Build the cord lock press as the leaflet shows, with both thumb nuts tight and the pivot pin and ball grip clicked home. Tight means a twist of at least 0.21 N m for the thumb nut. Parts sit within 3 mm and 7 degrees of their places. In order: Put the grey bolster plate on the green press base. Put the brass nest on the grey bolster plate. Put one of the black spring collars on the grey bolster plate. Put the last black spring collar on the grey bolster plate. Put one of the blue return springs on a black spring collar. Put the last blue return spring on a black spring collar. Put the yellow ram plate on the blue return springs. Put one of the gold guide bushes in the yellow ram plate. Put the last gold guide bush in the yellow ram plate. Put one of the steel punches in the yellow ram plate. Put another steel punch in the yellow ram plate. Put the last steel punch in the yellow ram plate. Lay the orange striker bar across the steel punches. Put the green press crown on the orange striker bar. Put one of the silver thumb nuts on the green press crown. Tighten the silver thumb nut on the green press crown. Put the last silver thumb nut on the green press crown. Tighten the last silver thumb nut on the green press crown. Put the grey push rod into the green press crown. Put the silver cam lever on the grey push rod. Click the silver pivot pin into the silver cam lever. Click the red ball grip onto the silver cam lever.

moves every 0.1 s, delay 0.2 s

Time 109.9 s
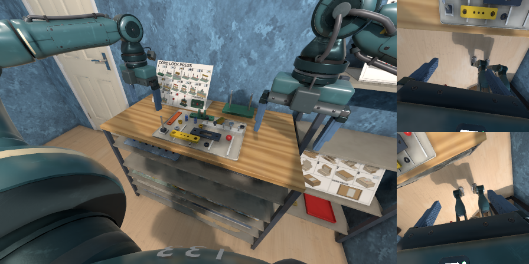C538 R548551310499600499585500448110e598521262 L454560365500600497584498446110e401510312 E532538

hold
B502502497
B506506491
B512512481
B519518472
B525524464
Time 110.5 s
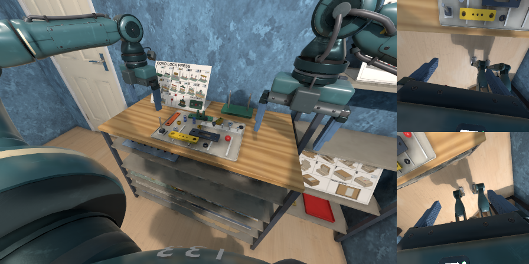C538 R548551310499600499585500448110e598521262 L454560365500600497584498446110e401510311 E532538

B529528457
B533531451
B536533447
B537534446
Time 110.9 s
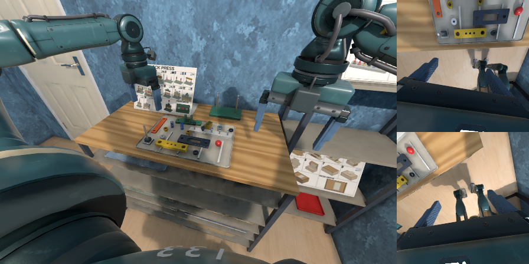C538 R548551310499600499585500448110e598521262 L454560365500600497584498446110e400510308 E532538

B537534445
B536533448
B533531451
B530528455
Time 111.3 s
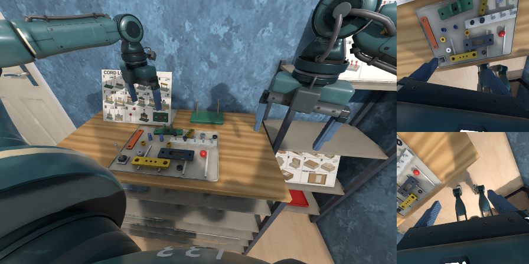C538 R548551310499600499585500448110e598521261 L454560365500600496584498446110e400510308 E532538

B525523462
B520519470
B514514479
B507507489
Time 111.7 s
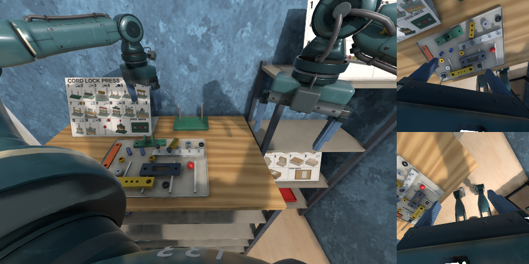C538 R548551310499600499585500448110e598521261 L454560365500600496584498446110e401510310 E532538

hold
hold
hold
hold
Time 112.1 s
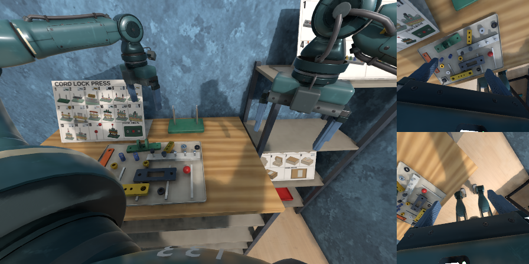C538 R548551310499600499585500448110e598521262 L454560365500600497584498446110e401510312 E532538

hold
hold
hold
L499500501
L497500502500498500500
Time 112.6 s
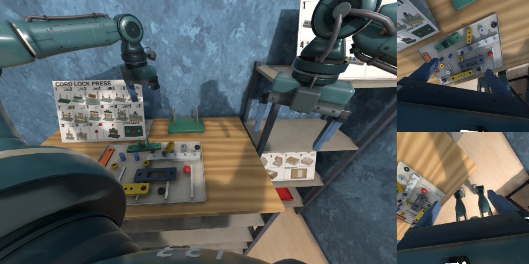C538 R548551310499600499585500448110e598521262 L454560365500600497584498446110e401510312 E532538

L493501503501496499500
L489501505502495499500e493505495
L486502506502494498500
L483503507502492498500e491507493
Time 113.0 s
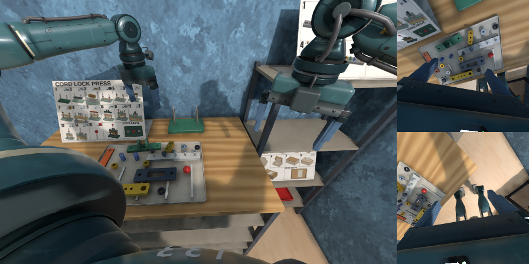C538 R548551310499600499585500448110e598521262 L452560367502600498586498450110e400512311 E532538

L480505508503490498500
L479506509503489498500e489510492
L478508510502489497500e489512493
L477511510502488497500e489515493
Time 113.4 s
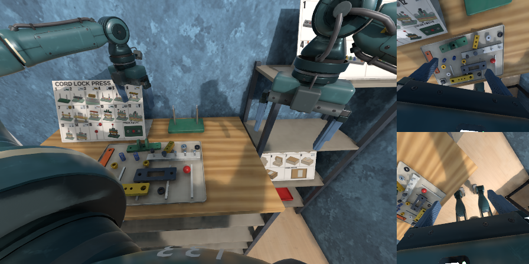C538 R548551310499600499585500448110e598521262 L444562370505600502592496462110e395516308 E532538

L478514510502488496500e490519494
L481516511502488496500
L484519511502488496500
L487522511502488496500
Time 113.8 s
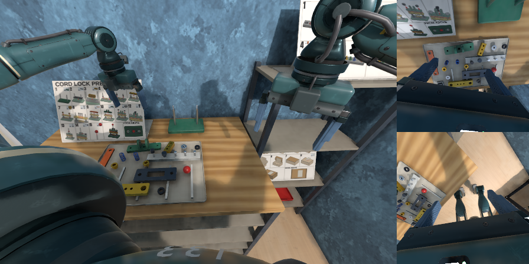C538 R548551310499600499585500448110e598521262 L435567375510599506597491478110e391524306 E532538

L492523512501489496500e497524502
L498523513501490496500e500525505
L504524514501492497500
L509523515501493498500e507525511
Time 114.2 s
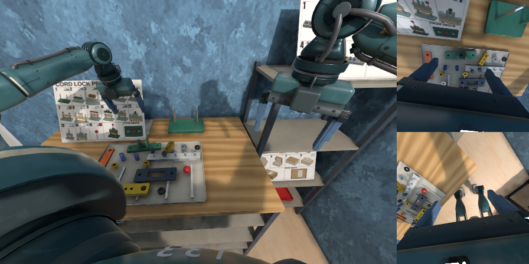C538 R548551310499600499585500448110e598521262 L431577380515598510599485494110e390534307 E532538

L514521516501494498500e509523514
L520518517502495498500e512517515
L524514519503497499500e514514517
L527510519503498500500e516510517
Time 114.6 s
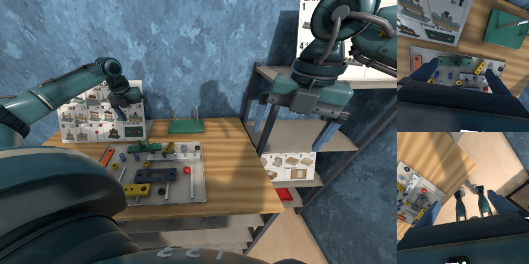C538 R548552310499600499585500448110e598522262 L437587387517598513598482503110e394545312 E532538

L528506518504498501500e518508518
L529502518505499502500e519503519
L529499518505500503500e520500519
L528494518506500504500e520497518
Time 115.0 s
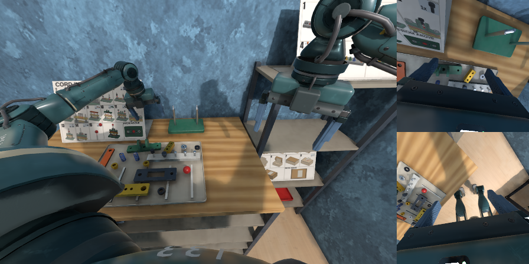C538 R548551310499600499585500448110e598521262 L449590395516597519599483504110e402548320 E532538

L526491517506500504500e520495516
L524488516507500504500e518492514
L521487515507500504500e516490512
L519486514507500504500e515490511
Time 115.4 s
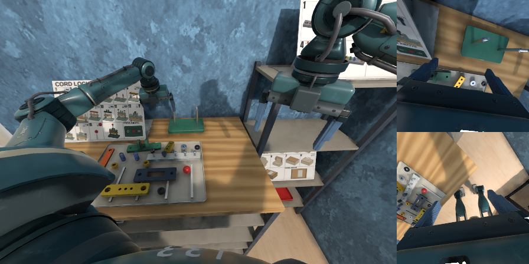C538 R548551310499600499585500448110e598521262 L460586402510596527599489503110e410546327 E532538

L516485513506500504500
L512486511506500504500e512490508
L509488508505500504500
Re500500500 L507490506504500503500e507490504
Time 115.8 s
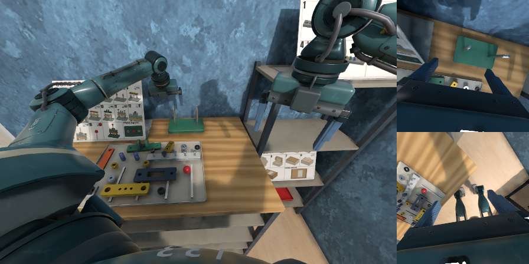C538 R548551310499600499585500448110e598521262 L466580407504593535600495502110e416542331 E532538

L505493505503499502500
L503495504502499502500
L501497501501500501500
hold
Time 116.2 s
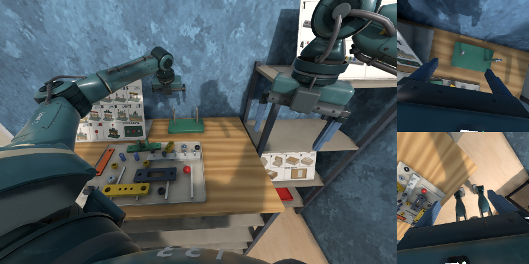C538 R548551310499600499585500448110e598521262 L468577410501592539600498503110e418539332 E532538

L500500500
hold
hold
R502502499499501502500 L499506503500500500460
R503504499498503505500e508501494 L499513505500500500460
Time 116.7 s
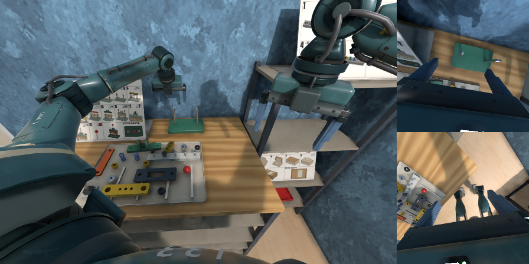C538 R548551310499600499585500448110e598521262 L469576410500592540600499503110e419539332 E532538

R505508499498505509500e512501490 L498520508500500500460
R507510498497507511500e516502486 L498524510500500500460
R508512497496508514500e518506485 L498527511500500500460
R509512498496509515500 L498526511500500500465
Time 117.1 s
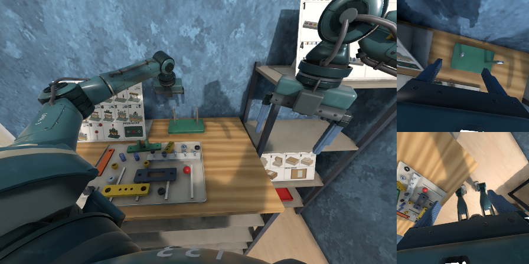C538 R549553309490599497582507444110e602522258 L468582412500592540600498503084e420541333 E532538

R509513498496509515500 L498525511
R508512498496509515500 L498525512
R509512498496509516500 L499526512
R509512497496509515500 L500525511
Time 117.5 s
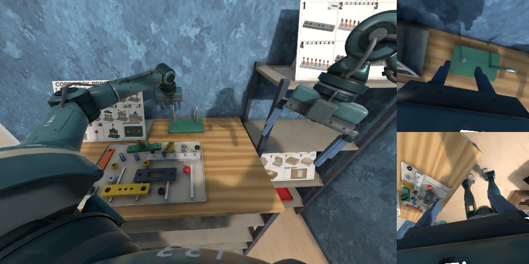C538 R552558308471596494573518434110e608527254 L467592416500592540600498503053e422544334 E532538

R509512497496509515500 L500524511
R509512497496509515500 L500523511
R510512498495509516500 L499518508
R509511498495509516500 L500512505e506501502
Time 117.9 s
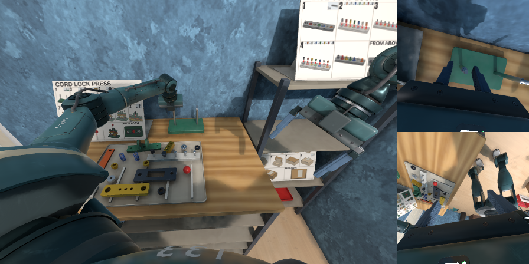C538 R556563307447585494556529423110e616539246 L467604422500592540600499503045e428549336 E532538

R509511498496509515500 L500506503
R510511499496509515500
R510511499496509515500
R510510499496509515500
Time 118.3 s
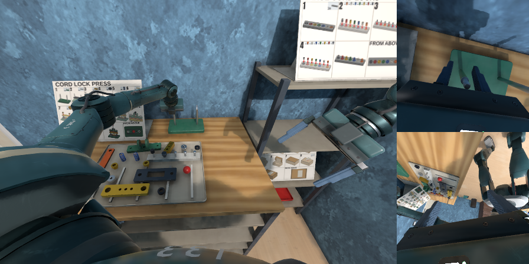C538 R560567307431572497540535415110e619546241 L467609424500592540600498503045e429549336 E532538

R511510499496509515500
R511510499496508515500
R512510499496508515500
R511510499496509515500
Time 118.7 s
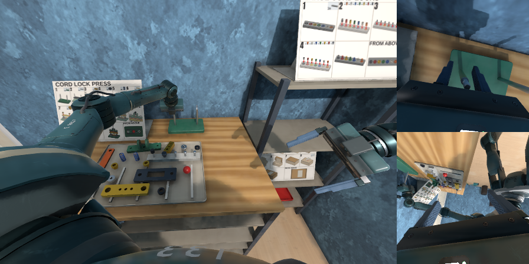C538 R565572307415553504518536408110e621556232 L467609424500592540600498503045e429550336 E532538

R511511499495509516500
R511511500496509516500
R512510500496509515500
R512510499496509515500
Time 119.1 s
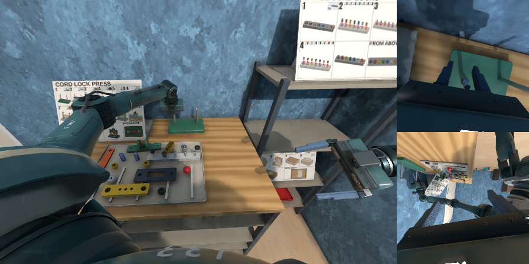C538 R569575306407536511501533405110e621562227 L467609424500592540600498503045e429550336 E532538

R512510499496509515500
R512511499496509515500
R513510500495509515500
R513510500495509516500
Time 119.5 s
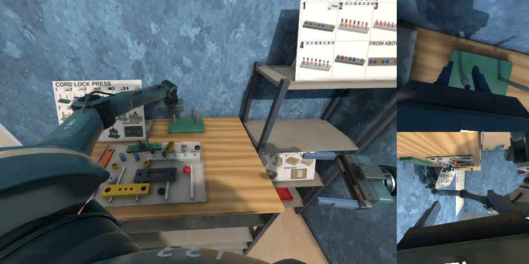C538 R575580306404513524479524405110e620571220 L467609424500592540600498503045e429550336 E532538

R513510500496509516500
R513510500496509515500
R512509501497508513500
R510507501497506510500
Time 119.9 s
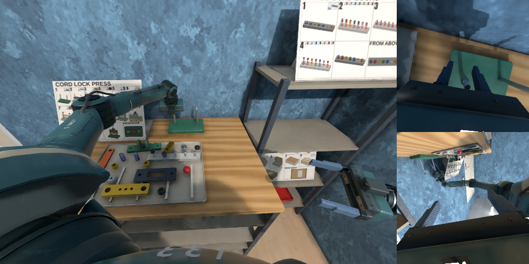C538 R581584306407493536463511408110e618578215 L467609424500592540600498503045e429550336 E532538

R506505500498504507500
R504504500499503505500
hold
hold
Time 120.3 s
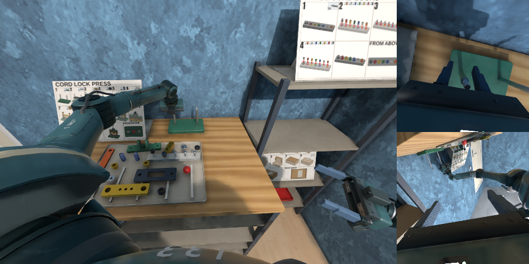C538 R585587306412482544455502411110e616581213 L467609424500592540600498503045e429550336 E532538

hold
L500500500500500500460
L500500500500500500460
L500500500500500500460
L500500500500500500464
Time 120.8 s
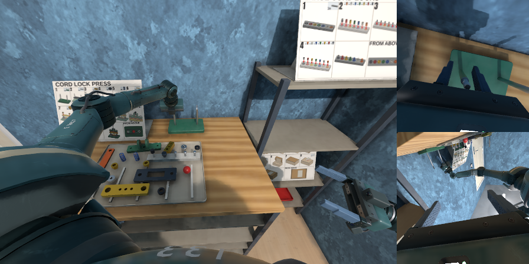C538 R585587307413481545454501411110e616581213 L467609424500592540600498503040e429550336 E532538

hold
hold
hold
hold
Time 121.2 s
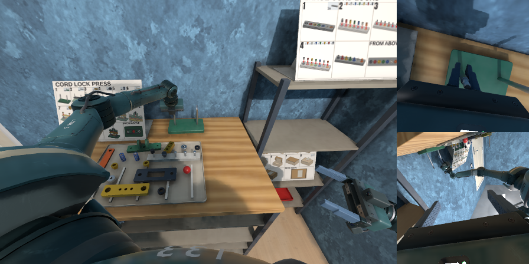C538 R585587307413481545454501411110e616581213 L467609424500592540600498503012e429550336 E532538

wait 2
L500498500
L500496500
L500493500
L500490500
L500489500
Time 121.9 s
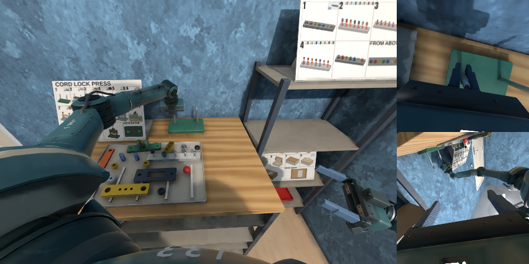C538 R585587307413481545454501411110e616581212 L467609424500592540600499503012e429549336 E532538

L500488500
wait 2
L500491501
L500495501
L500498501
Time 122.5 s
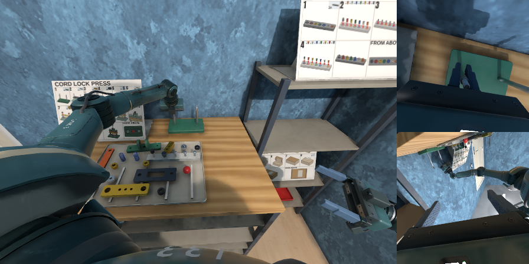C538 R585587306413482545454501411110e616581212 L467609423500592539600499503012e429549336 E532538

L500499500501500500533
L500500500
hold
hold
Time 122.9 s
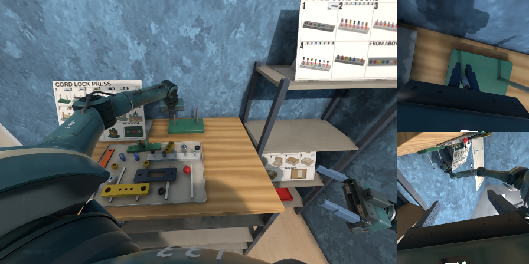C538 R585587307413481545454501411110e616581213 L467609424500592539600499503012e430550336 E532538

hold
hold
L500500500
hold
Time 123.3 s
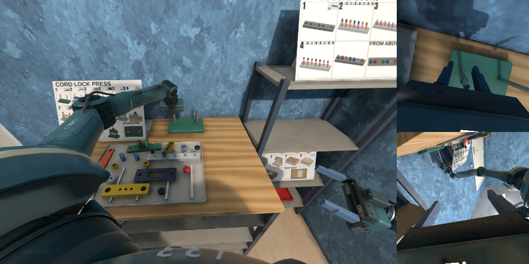C538 R585587307413481545454501411110e616581213 L467609424500592540600499503045e429550336 E532538

hold
L501494497500500500515
L501487494
L500478490
L500472487
L501464483
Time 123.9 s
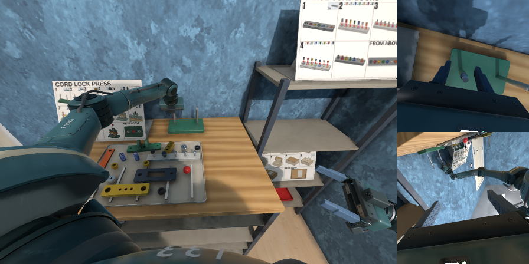C538 R585587307413481545454501411110e616581213 L467604422500592540600499503060e427548335 E532538

L501461480499500500540
L502462475499501500540
L504467470498503500540
L506479462496505501532e482490491
